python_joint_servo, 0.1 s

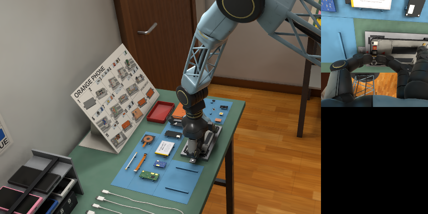R joints -1 52 -16 106 25 24 60, 679 -141 23, 0 -4 -100, -4 -100 4, 5, tips 0 -16 158, 30 116 164, 0 12 160, -30 116 164. Torso joints 606. Camera 310 883 1034, 36 -73 -59, -93 -36 -12
arm.servo_j([-0.015, 0.908, -0.280, 1.856, 0.437, 0.427, 1.047])
arm.gripper.move(0.005)
arm.move_thumb(0.000, -0.016, 0.158)
arm.move_index(0.030, 0.116, 0.164)
arm.move_middle(0.000, 0.012, 0.160)
arm.move_ring(-0.030, 0.116, 0.164)
torso.move(0.606)

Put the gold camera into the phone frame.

arm.servo_j([-0.016, 0.909, -0.281, 1.855, 0.437, 0.428, 1.048])
arm.move_thumb(0.000, -0.017, 0.158)
arm.move_middle(0.000, 0.013, 0.160)
arm.move_ring(-0.030, 0.115, 0.164)
